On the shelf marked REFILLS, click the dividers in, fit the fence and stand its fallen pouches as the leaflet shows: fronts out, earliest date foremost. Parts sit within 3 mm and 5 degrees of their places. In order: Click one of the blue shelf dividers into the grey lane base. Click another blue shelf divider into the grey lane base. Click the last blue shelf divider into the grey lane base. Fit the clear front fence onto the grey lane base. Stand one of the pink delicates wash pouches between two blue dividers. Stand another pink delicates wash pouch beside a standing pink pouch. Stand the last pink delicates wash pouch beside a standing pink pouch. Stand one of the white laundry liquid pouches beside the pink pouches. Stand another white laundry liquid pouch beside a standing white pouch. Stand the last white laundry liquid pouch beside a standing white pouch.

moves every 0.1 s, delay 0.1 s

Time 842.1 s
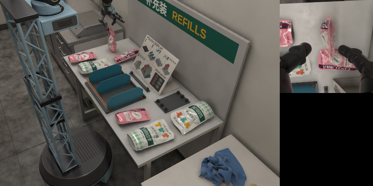C541 R434761767497599512589497545053t500458676i530625657m500534678r470622659e420590708

R508542506t500505500i500501499m500502500
R502544500498499499500t500505500r500504496
R500536500
R499525501t500502500r500505496
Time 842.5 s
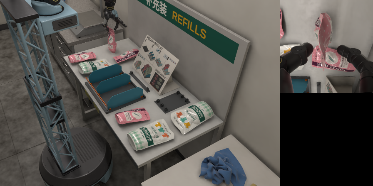C541 R438776769500600500586500551047t500462676i530624657m500533678r470621660e416607715

R499518500r500503497
R500510500
hold
R500500500
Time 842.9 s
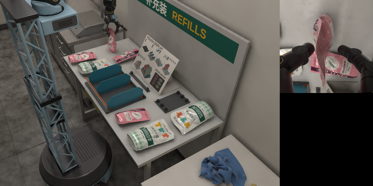C541 R438784770500600500586500551046t500464676i530624657m500533678r470624657e416614716

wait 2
Rt500502500m500498500
Rt500505500m500496500
Rt500505500m500496500
Rt500505500m500496500
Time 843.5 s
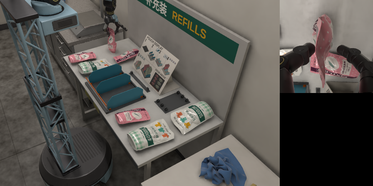C541 R438784770500600501586500551041t500467676i530624657m500531678r470624657e416614716

Rt500505500m500496500
Rt500505500m500496500
Rt500505500m500496500
Rt500505500m500496500
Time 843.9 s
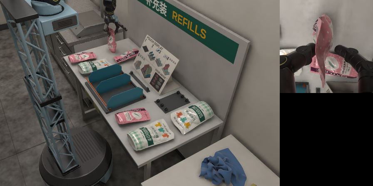C541 R438784770500600501586500551030t500473676i530624657m500526678r470624657e416614716

Rt500505500m500496500
Rt500505500m500496500
Rt500505500m500496500
Rt500505500m500496500
